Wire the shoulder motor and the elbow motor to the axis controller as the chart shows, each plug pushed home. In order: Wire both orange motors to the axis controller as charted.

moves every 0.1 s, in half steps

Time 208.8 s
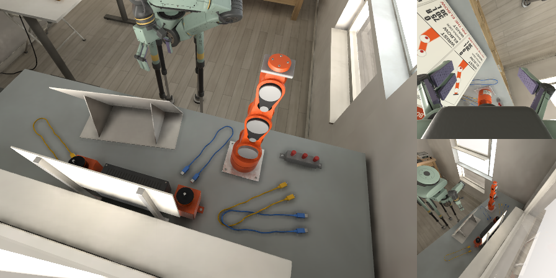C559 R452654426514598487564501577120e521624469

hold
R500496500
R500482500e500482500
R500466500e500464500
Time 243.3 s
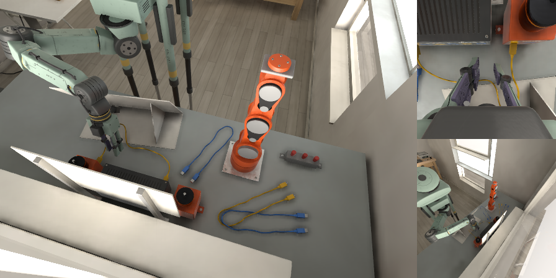C559 R417687346501597474405509529030e340629413

R602490497496508482500e539494450
R600494498498510484500
R596498494501510488500
R592504494505510491500e560496441
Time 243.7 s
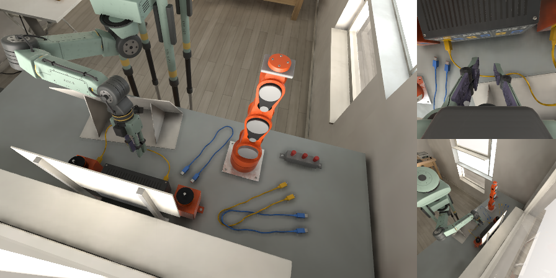C559 R439686345509596473409518536030e349628401

R594508494510512495500e572492438
R596512494512512501500e587500431
R599516490513514505500e599526423
R599522488515516506500e609530428
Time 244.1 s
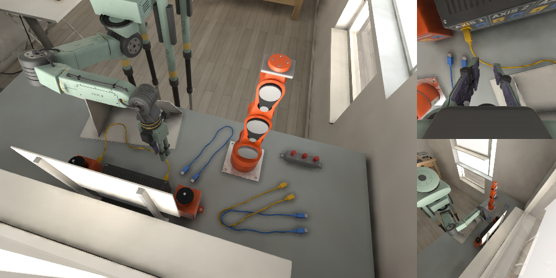C559 R460690343505598483413513547030e369629385

R595524486515518508500
R591524486513518509500
R583528487511516509500
R559532490509510507500
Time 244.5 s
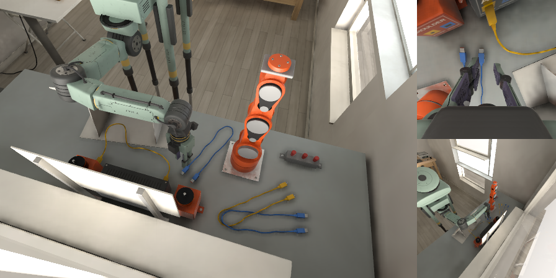C559 R479695340496600493419501559030e393633374

R534532494504506504500e541512490
R512520497
hold
hold
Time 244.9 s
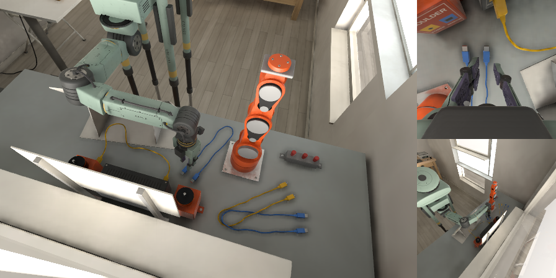C559 R482699339495600494420500560030e399635372

hold
Re500490502
Re503468508
Re505454514
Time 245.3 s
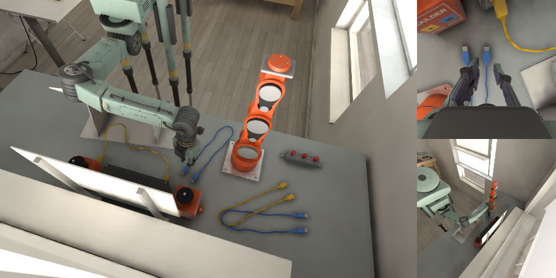C559 R482699339495600494420500560030e400632373

Re508452515
Re507466511
hold
hold
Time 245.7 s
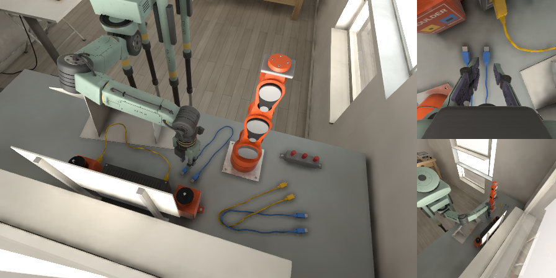C559 R482699339495600494420500560030e401625375

R498516500e493522493
R498532500e491540487
R498540498
R498542498
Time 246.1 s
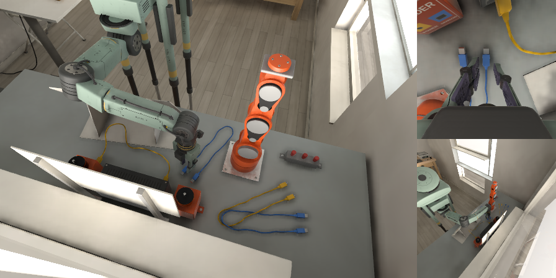C559 R481706339495600494420500560030e400631373

R498534500
R500524500
R500512500
hold
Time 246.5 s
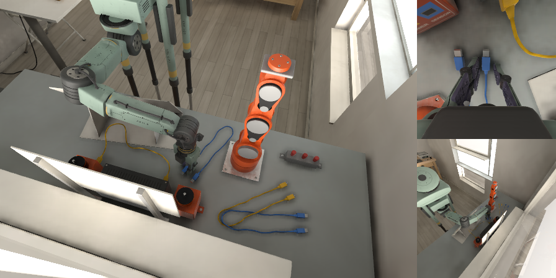C559 R481710339496600494420500560030e400634373

hold
R500500498500500500470
hold
R500500500
hold
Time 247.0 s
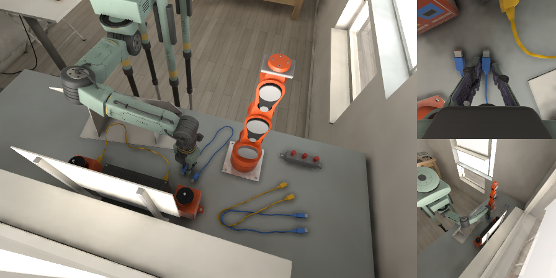C559 R481710339496600494420500560019e400634373

hold
hold
hold
hold
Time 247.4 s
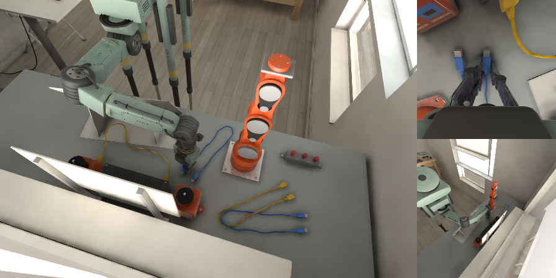C559 R481710339496600494420500560015e400634373

hold
hold
R500478502
R500452502
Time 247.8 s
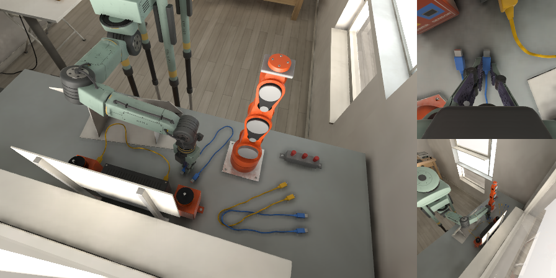C559 R481708339495600494420500560015e400633373

R492434503498498498500e487464513
R480432504496498498500e469476513
R450448503491494495500e431496515
R422472502487490491500
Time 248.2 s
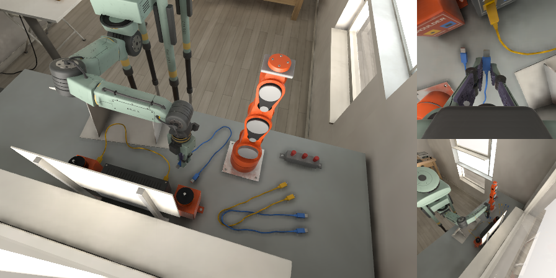C559 R476695340498599490419504558015e392629376

R408490504485490490500
R404498504483490492500
R404502504485488495500e397496553
R404502504488488499500e408494558
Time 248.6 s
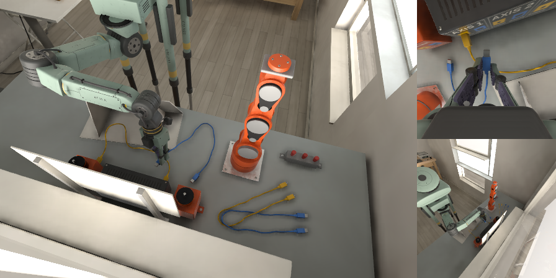C559 R455694341506597477415516549015e367628386

R402502504490490501500e418500559
R402502506492492505500e424504560
R405500512497490506500e434502561
R403498516501490508500e438498565
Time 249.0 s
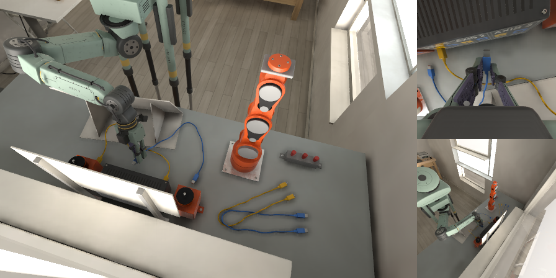C559 R434694343505596472411517541015e350629400

R406496520505490510500
R406496524507490511500
R408496524511490511500
R406496522515490508500e464500558
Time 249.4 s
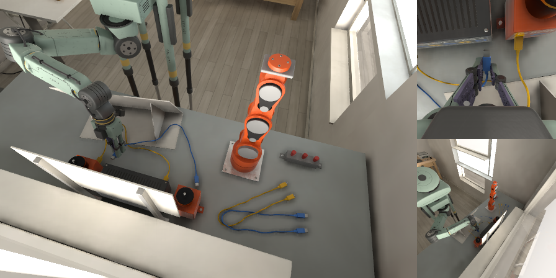C559 R413693348501597477407509535015e339630414

R406498520517490506500e469502553
R411500517519490504500e475506545
R419512515519492504500
R431528509517494504500
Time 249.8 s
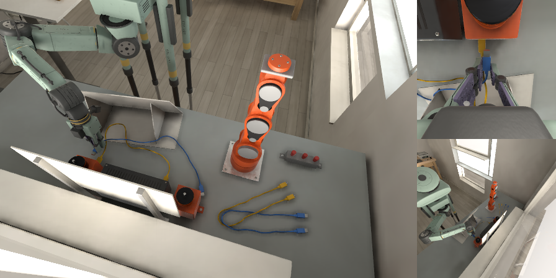C559 R394694352499599490404502529015e333631425

R458540502510496503500
R486542497
R500528498
hold
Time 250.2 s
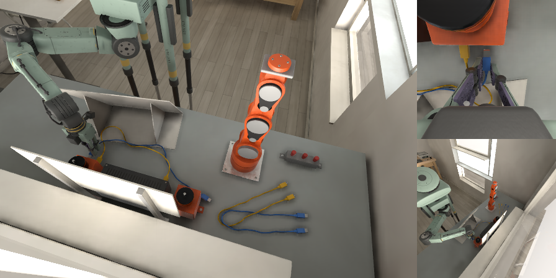C559 R388701352498600494404500527015e331636425

hold
hold
hold
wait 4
Re504488500
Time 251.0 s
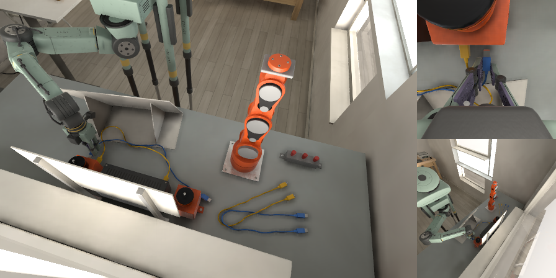C559 R388701353498600494404500527015e331636425

Re508468503
Re513454505
R500500500e513456505
Re508472503
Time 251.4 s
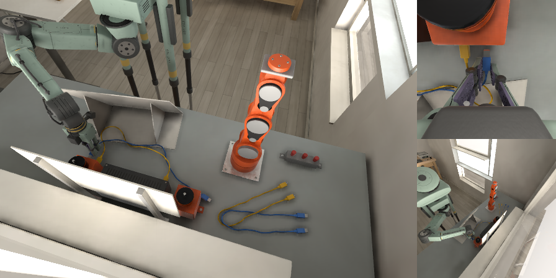C559 R388701352498600494404500527015e333628426

hold
hold
hold
hold
R499500492e497514494
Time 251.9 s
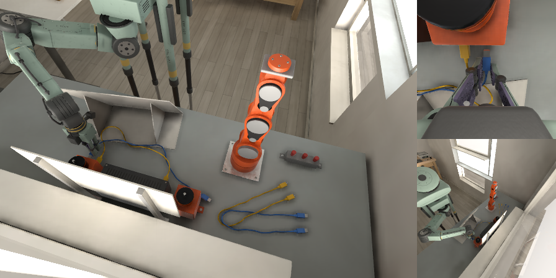C559 R388701352498600494404500527015e334626426

R496500484500498500500e497522488
R496500484e497522488
R497500488e497520492
R497500488e499514492
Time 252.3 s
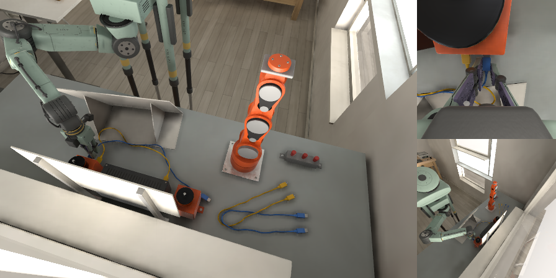C559 R388701349499600494403500526015e333631424

R496500484
R494500483
R494500481
R494500479
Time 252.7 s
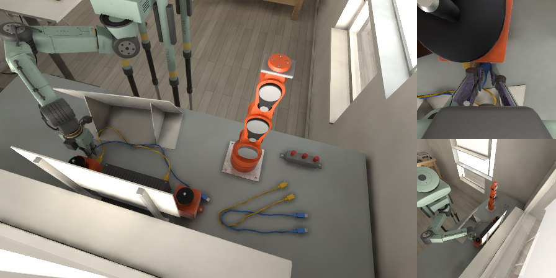C559 R387701347499600495403500526015e334632422

R492500477
hold
hold
R497500494
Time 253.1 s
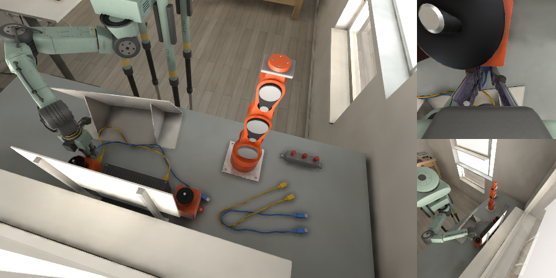C559 R387701346499600496403500526015e334633421

R498500504
R500500504
R500500504
hold
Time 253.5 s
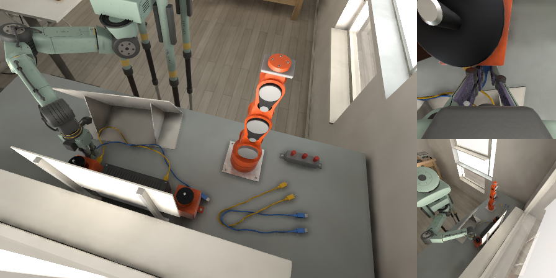C559 R387701346499600494403500526015e333633422

hold
Re504482504
Re511462505
Re515452506
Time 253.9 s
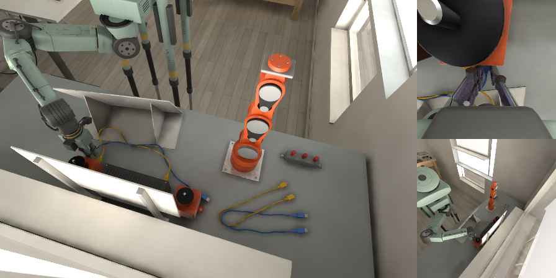C559 R387701346499600494403500526015e334629422

Re515458505
hold
hold
R498500500
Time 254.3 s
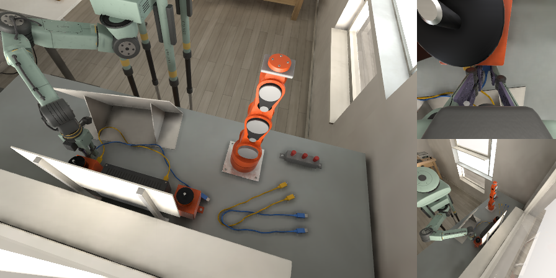C559 R387701346499600494403500526015e336624423

R498500496e497514494
R497500494e495516494
R498500496500502500515e498508498
Re496510500
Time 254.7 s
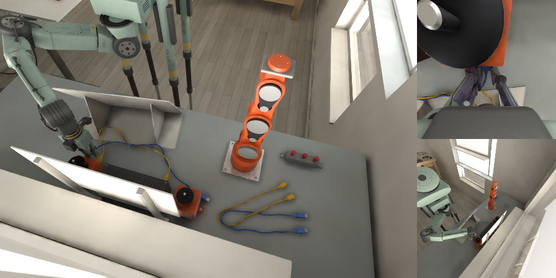C559 R387701346499600495404500526018e336626422

R500500500498500500500
Re496510500
R502498502
R501480506e494508505
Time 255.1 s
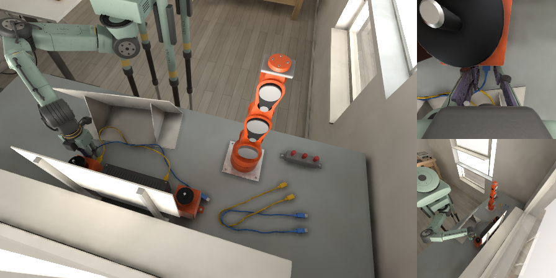C559 R387701346498600494404500526030e335628422

R505462510e497498508
R525458507494492503500e502488504
R546466501488482503500e505502489
R565482491482476504500e505522473
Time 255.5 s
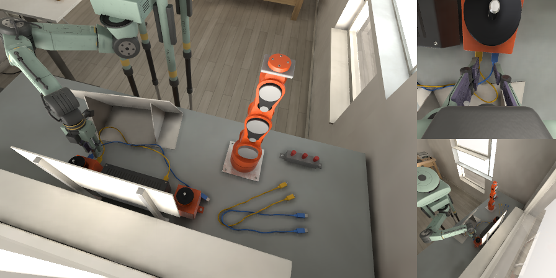C559 R394693347497599487402500518030e335628423

R579498484478470504500
R586506481478468504500
R590506480478466504500
R588504481482466502500e528500457
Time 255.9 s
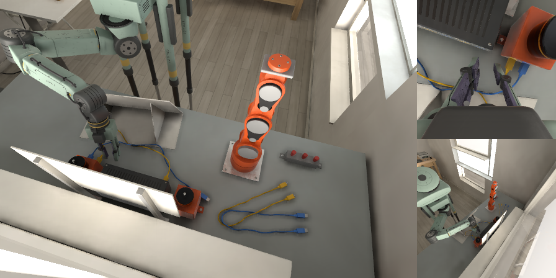C559 R413694343499596471400497493030e339631413

R588500481484466502500e533498454
R591498482488466501500e537504450
R591498484494466503500e541504447
R591496482500466502500e552502442
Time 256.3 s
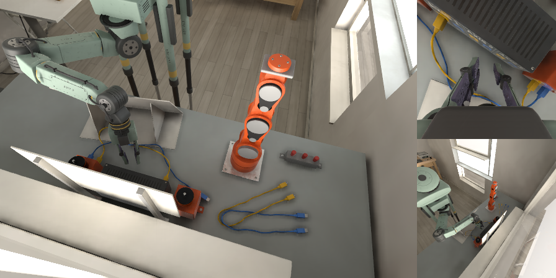C559 R433693338505594466406494468030e347631402

R591496482504466504500e560502441
R593498482509466505500e568506439
R592500480513466505500e576512438
R590504476517464506500e584516439
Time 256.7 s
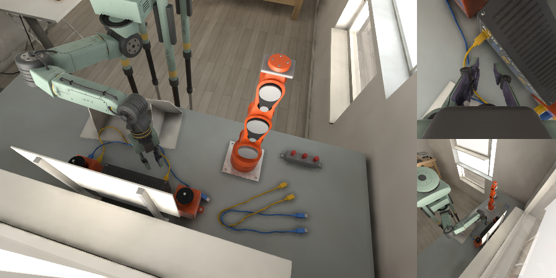C559 R454693334510597476418494443030e363632388

R580508476517468506500e585516447
R549506485510482503500
R516502496502494500500
hold
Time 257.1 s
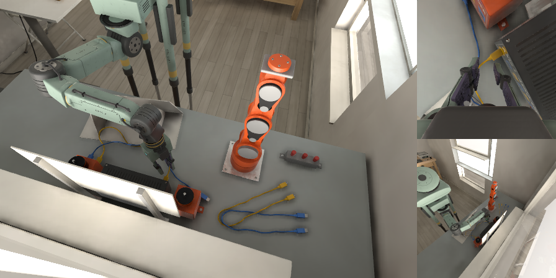C559 R462694331510598484425497433030e374635380

hold
hold
Re503476506
Re507454511
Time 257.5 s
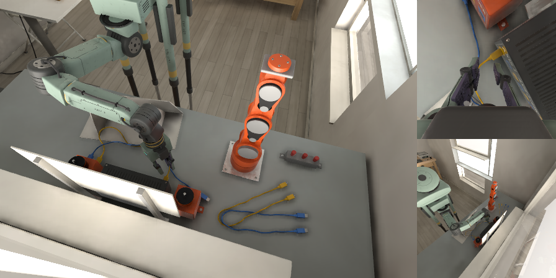C559 R462694331510598483425496434030e375633381

Re510446515
Re508452515
hold
hold
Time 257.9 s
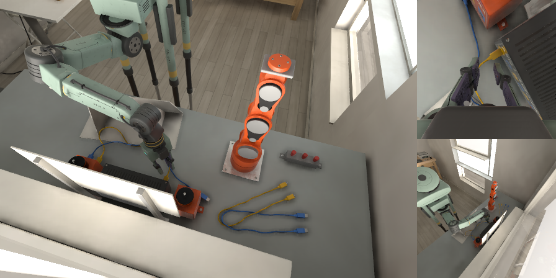C559 R462694331510598483425496434030e376624383

R531506487508488503500e533534472
R558512478515476506500e566554455
R552526482513480507500
R529528491506488503500
